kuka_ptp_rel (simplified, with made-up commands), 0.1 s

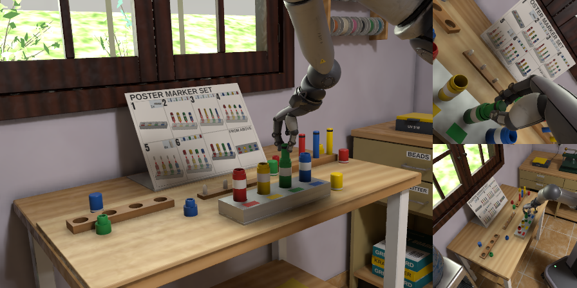R joints 127 2 -55 136 143 -42 -115, 295 -440 144, 2 -1 -100, 59 -80 2, 11, tips 14 26 105, 20 50 106, 5 50 105, -8 36 46. Torso joints 832. Base. Camera 444 533 365, 2 -98 -21, -100 -1 -4

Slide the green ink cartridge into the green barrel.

PTP_REL {A1 -0.56, A2 0.09, A3 0.30, A4 -0.13, A5 0.56, A6 -0.27, A7 -0.12}
GRIP(0.2)
